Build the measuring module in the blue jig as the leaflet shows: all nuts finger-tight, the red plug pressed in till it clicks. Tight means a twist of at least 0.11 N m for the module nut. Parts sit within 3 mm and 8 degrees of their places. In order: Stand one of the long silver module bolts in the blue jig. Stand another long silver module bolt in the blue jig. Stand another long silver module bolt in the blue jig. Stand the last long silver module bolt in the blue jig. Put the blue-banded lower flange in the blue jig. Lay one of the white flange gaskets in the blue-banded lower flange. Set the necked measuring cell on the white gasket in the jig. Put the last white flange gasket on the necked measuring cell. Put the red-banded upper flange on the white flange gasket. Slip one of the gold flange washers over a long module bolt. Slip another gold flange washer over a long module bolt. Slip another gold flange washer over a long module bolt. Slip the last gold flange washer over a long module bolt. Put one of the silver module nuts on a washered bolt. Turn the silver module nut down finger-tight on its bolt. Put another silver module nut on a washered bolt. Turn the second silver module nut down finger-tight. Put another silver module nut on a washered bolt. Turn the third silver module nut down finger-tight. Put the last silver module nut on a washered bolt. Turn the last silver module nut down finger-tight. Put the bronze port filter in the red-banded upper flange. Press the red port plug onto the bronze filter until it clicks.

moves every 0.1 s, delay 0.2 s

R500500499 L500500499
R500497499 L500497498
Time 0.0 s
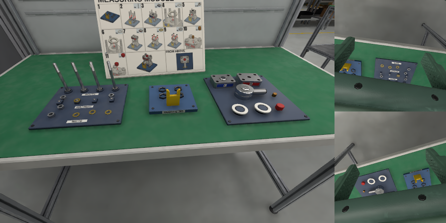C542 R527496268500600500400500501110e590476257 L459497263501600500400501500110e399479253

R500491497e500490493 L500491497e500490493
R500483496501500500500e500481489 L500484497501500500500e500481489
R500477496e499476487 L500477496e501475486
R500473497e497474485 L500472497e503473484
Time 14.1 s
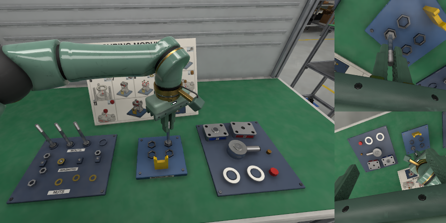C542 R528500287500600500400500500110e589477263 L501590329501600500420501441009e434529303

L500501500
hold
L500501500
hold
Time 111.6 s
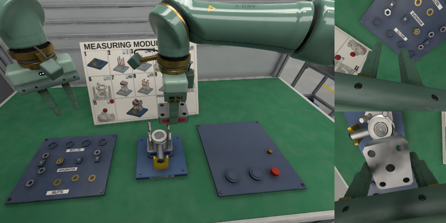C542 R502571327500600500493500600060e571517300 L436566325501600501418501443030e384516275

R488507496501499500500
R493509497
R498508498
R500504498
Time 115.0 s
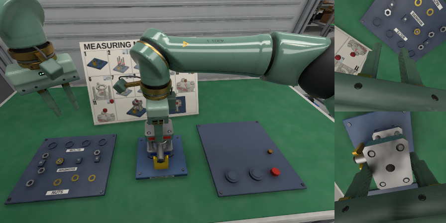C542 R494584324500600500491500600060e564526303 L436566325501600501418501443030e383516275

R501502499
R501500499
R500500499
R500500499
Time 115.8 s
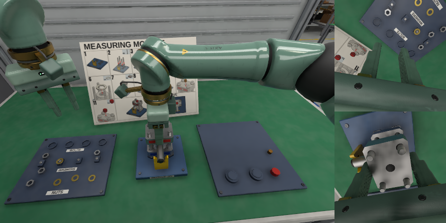C542 R494587324500600500491500600060e564528304 L436566324501600501418501443030e383516275

R500500499
R500501499
R500497499
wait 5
R500499499500500500514
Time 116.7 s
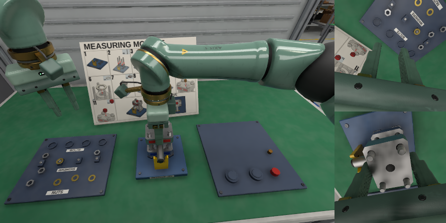C542 R494587324500600500491500600060e564528304 L436566325501600501418501443030e383516275

R500499499500500500510
hold
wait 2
R500500499
hold
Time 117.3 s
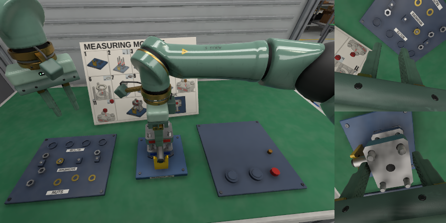C542 R496588323500600500490500600070e566528303 L438567322501600501419501442030e386517273

hold
R500494500
R500486500
R500479500
R501475499500501500503
R505475500
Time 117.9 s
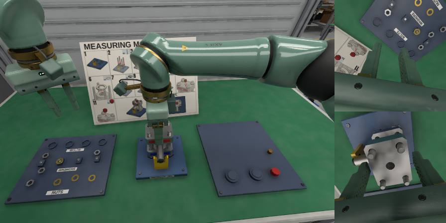C542 R494585324500600500491500600070e564526303 L436566325501600501418501443030e383516275

R510479499500500500494
R518486499
R525493499499500500493
R533498499
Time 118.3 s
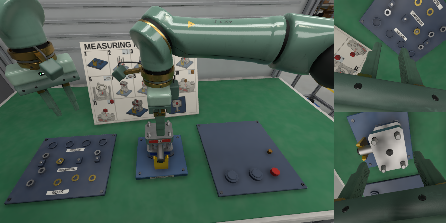C542 R498576323500600500491500600069e568521301 L438567322501600501419501442030e386517273

R540501500500500500494
R545501500
R548501499500500500495
R550500498
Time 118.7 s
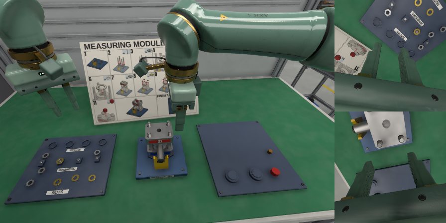C542 R510573324499600500492500600056e578519300 L436566325501600501418501443030e383516275

R551499498500500499494
R550500498
R549501498499500499495
R550502498
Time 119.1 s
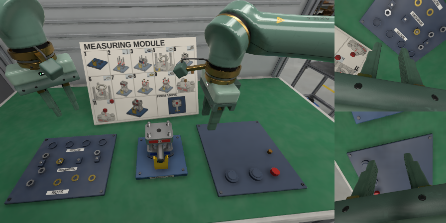C542 R531574324499600500492499600045e597519292 L436566325501600501418501443030e383516275

R551502498500500499495
R550503498
R548503499500500500497
R541502499
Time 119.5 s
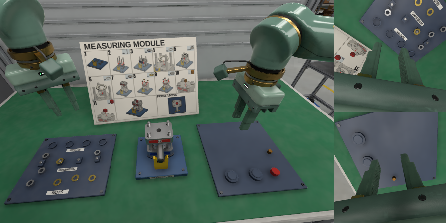C542 R552575323499600500492500600035e613521282 L436566325501600501418501443030e383516275

R533500498
R523499498
R515499499
hold
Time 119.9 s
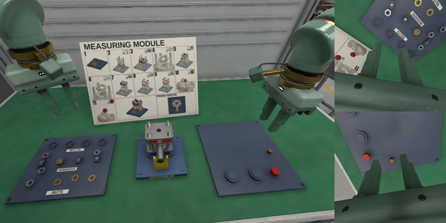C542 R571576322499600500490500600032e625524271 L438567322501600501419501442030e386517273

R502499500500501499503
hold
R500499499500500500500
R500500499500500500495
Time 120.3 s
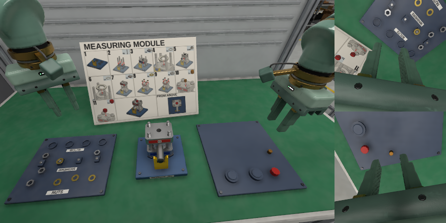C542 R576576321499600500491500600032e626524269 L438567322501600501419501442030e386517273

hold
hold
hold
L501502495
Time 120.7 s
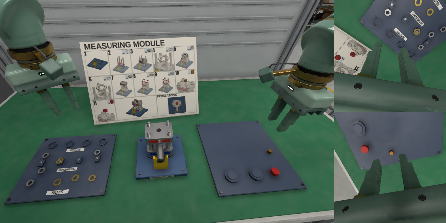C542 R576576321500600500491500600030e626524269 L438567322501600501419501442030e386517273

L503506491500500500504
L506510486
L509515481
L512520475
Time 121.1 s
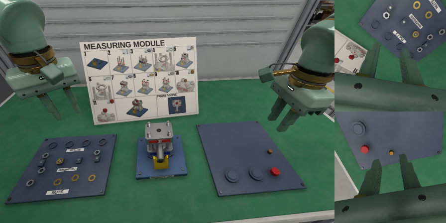C542 R576576321500600500491500600030e626524269 L439569320501600501419501442034e385517272

L513524471
L513525469
L513526470
L510528475
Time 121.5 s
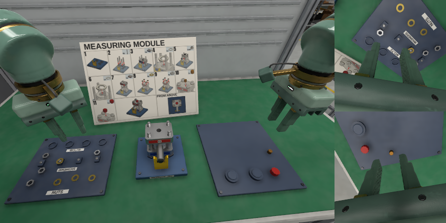C542 R576576321500600500491500600030e626524269 L444578309501600501419501442034e383522271

L507530480
L504531487
L502530493
L501527497
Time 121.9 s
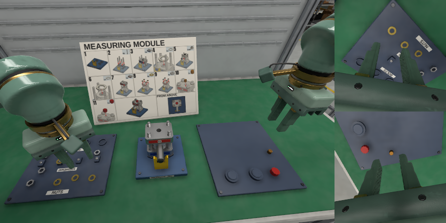C542 R576576321500600500491500600030e626524269 L448591299501600501419501442034e382528272

L501523499
L501517500
L500512500
hold
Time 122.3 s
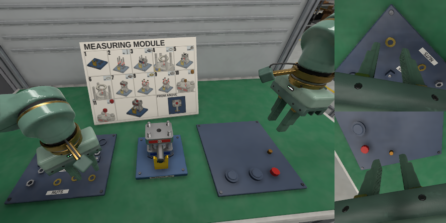C542 R576576321500600500491500600030e626524269 L449602298501600501419501442034e382533274

hold
hold
L500501500500500500503
L500503500
L500504500500500500496
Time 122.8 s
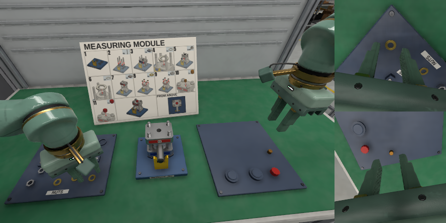C542 R576576321500600500491500600030e626524269 L449604299501600501419501442034e382535274

L500505499
L500505499
L500505499
L500505500500500500497
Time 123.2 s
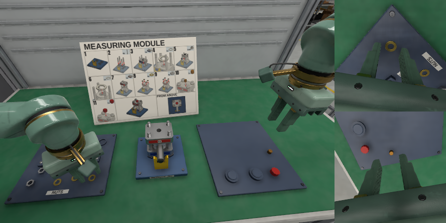C542 R576576321500600500491500600030e626524269 L449606299501600501419501442031e382536274

L500505499
L500504499
L500502499
L500501500
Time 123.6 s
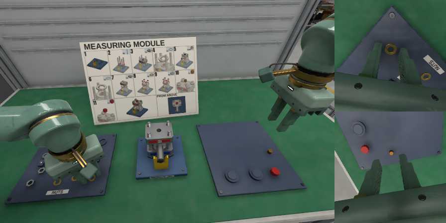C542 R576576321500600500491500600030e626524269 L449608299501600500419501442028e382537275

L500501500
L500501500
L500501499
L500501499
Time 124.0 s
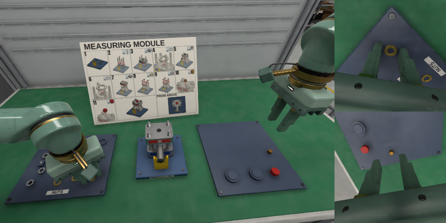C542 R576576321500600500491500600030e626524269 L449609299501600501419501442028e382538275

L500500500
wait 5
L500500499500500500485
hold
hold
hold
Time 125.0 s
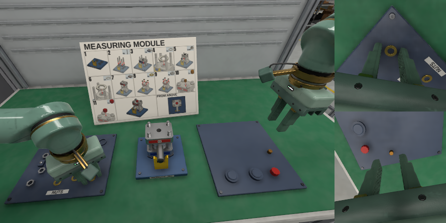C542 R576576321500600500491500600030e626524269 L449609299501600500419501442028e382538275

hold
L500499500500500500494
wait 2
L500494499
L500487499
L500478499
L501470500
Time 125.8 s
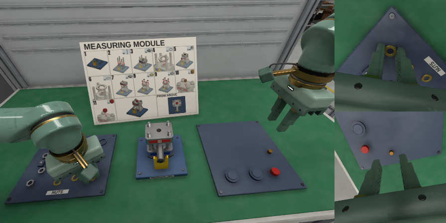C542 R576576321500600500491500600030e626524269 L449608299501600500419501442019e382537275

L500462500
L500457499
L503455500
L508456503
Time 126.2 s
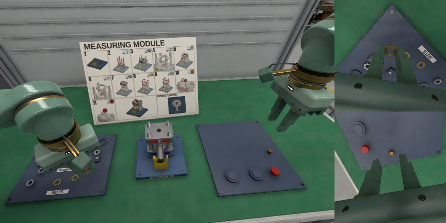C542 R576576321500600500491500600030e626524269 L449596299501600501419501442019e382531273

L521464510
L533474517
L541486522
L543495524
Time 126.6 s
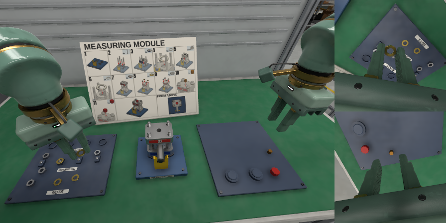C542 R576576321500600500491500600030e626524269 L453578300501600500419501442019e386522275

L545499525
L546500525
L546500525
L544499525
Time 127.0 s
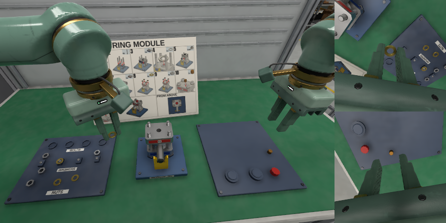C542 R574576322500600500492500600030e624523269 L469574312500600500418500443019e401518291

L541499523
L537500520
L531500516
L524502513
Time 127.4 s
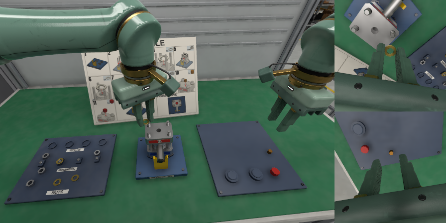C542 R574576322500600500492500600030e624523269 L488573323500600499418500443019e420517299

L517507510
L512512507
L507514503
L503512500
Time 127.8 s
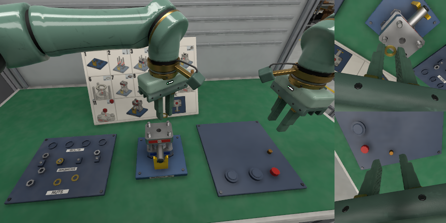C542 R576576321500600500491500600030e626524269 L500575327501600500419500442019e434519299

L501507499
hold
hold
hold
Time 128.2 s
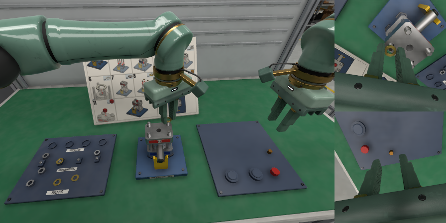C542 R574576322500600500492500600030e624523269 L501579329501600500418501443019e434521302

L499500500
hold
L499501499
L499502499
hold
L500501500
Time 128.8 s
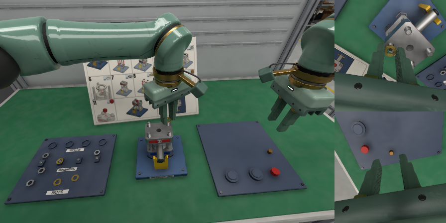C542 R576576321500600500491500600030e626524269 L502580328501600500419501442019e436522300

L501501499
L501502499
L500502500
L499502500
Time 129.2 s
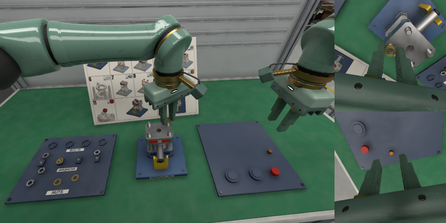C542 R576576321500600500491500600030e626524269 L502581328501600500419501442019e436522300

L499502499
L500503499
L500503499
L500503499
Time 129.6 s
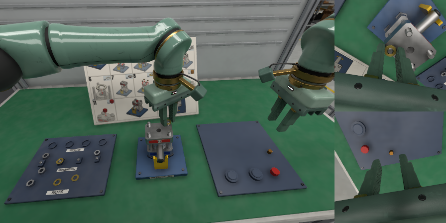C542 R576576321500600500491500600030e626524269 L502582328501600500419501442019e436523301

L500503499
L500502500
L500501500
L500501499
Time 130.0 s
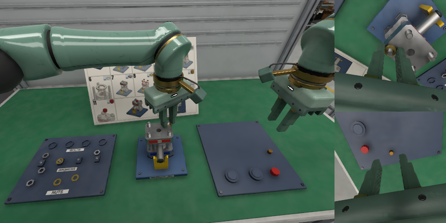C542 R576576321500600500491500600030e626524269 L502584328501600500419501442019e436524301

L500501499
L499501500
hold
L500500500
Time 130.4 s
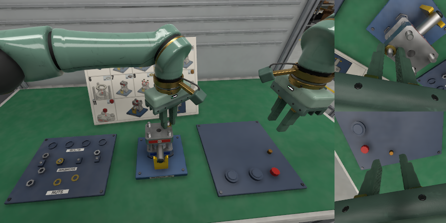C542 R576576321500600500491500600030e626524269 L502585328501600500419501442019e436524301

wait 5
L500499499500500500515
L499499499500500500508
hold
hold
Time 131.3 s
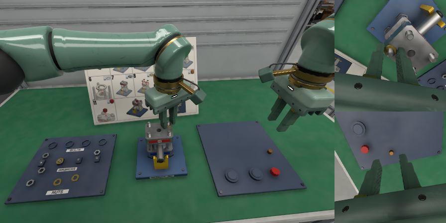C542 R576576321500600500491500600030e626524269 L502585328501600500419501442034e436524301

hold
hold
L500495500
L500489500
L500482500
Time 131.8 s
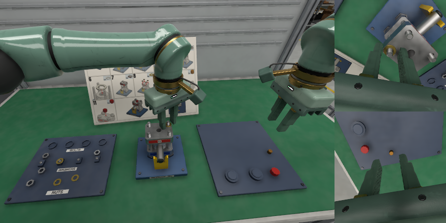C542 R576576321500600500491500600030e626524269 L502585328501600500419501442027e436524301

L499477499
L494480496
L489485494
L482492491
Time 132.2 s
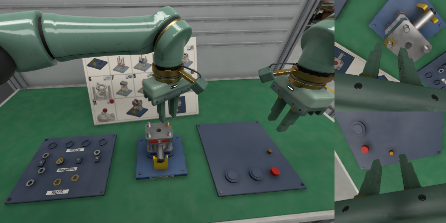C542 R576576321500600500491500600030e626524269 L502577328501600500419501442027e436520300

L476498489500501500504
L470502486
L464503484
L459503483
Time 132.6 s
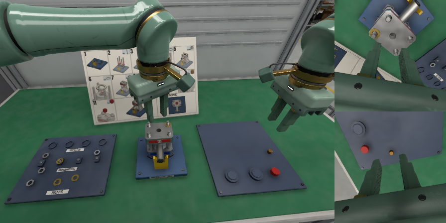C542 R576576321500600500491500600030e626524269 L493574324501600501418501443031e428517298

L456503482
L456503481
L456504480
L456504480
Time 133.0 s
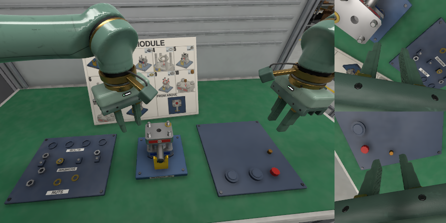C542 R576576321500600500491500600030e626524269 L476576316501600501418502443031e410518292

L456503480
L456503481
L456505481
L458509483
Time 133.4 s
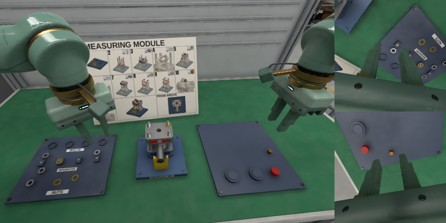C542 R576576321500600500491500600030e626524269 L457577308501600501418502443031e393520281

L462515485
L471522488
L480529491
L489532495
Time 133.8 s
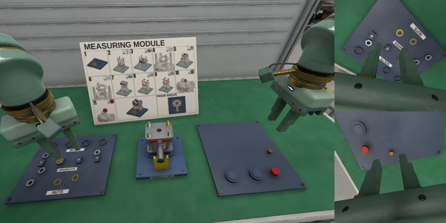C542 R576576321500600500491500600030e626524269 L440583301502600501418502443031e379525267

L495532497
L498530498
L499526498
L500520499
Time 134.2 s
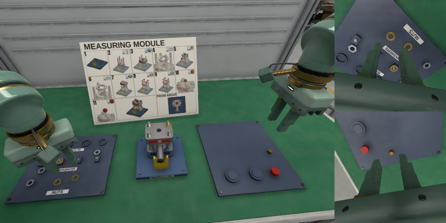C542 R576576321500600500491500600030e626524269 L436596299501600500418501443031e375531263

L501513500
L501506500
hold
hold
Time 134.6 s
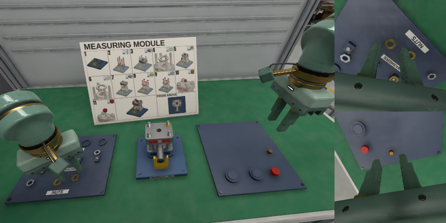C542 R576576321500600500491500600030e626524269 L436604299501600500418501443031e375535264

hold
L500502499
L500504499500499500503
L500504499
L501504499500500500495
L501505498
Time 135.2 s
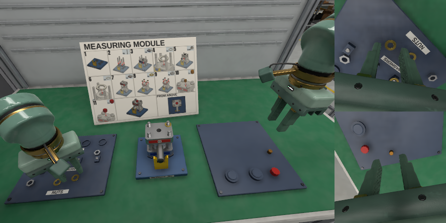C542 R576576321500600500491500600030e626524269 L436605299501600500418501442034e375536264

L500505498
L500505499
L500504500
L500503500
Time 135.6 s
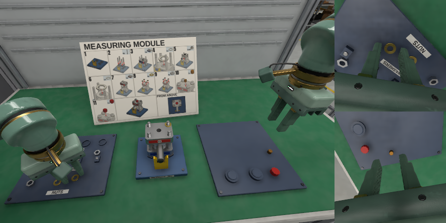C542 R576576321500600500491500600030e626524269 L436607298501600500418501442029e375537264

L500502500500500500503
hold
L500501499500500500496
L500501499
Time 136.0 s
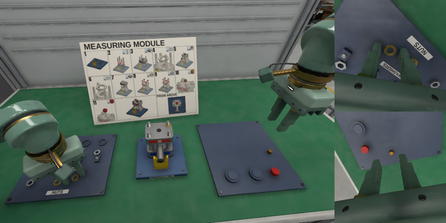C542 R576576321500600500491500600030e626524269 L436609298501600500418501442032e375537264

L500501500
L500501500
L500500500
hold
hold
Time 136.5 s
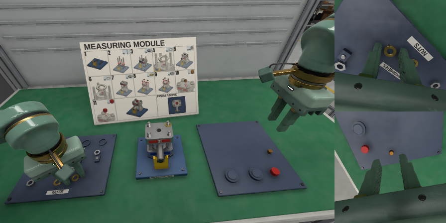C542 R576576321500600500491500600030e626524269 L436609299501600500418501442028e375538265

hold
hold
hold
L500500500500500500485
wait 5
L500494499
L500487499
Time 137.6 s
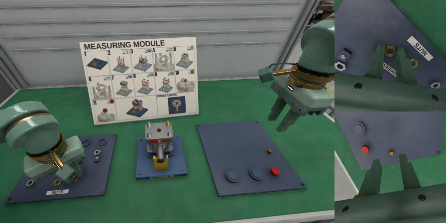C542 R576576321500600500491500600030e626524269 L437609298501600500418501442019e375538265

L500479499
L501472500
L500463500
L500457499
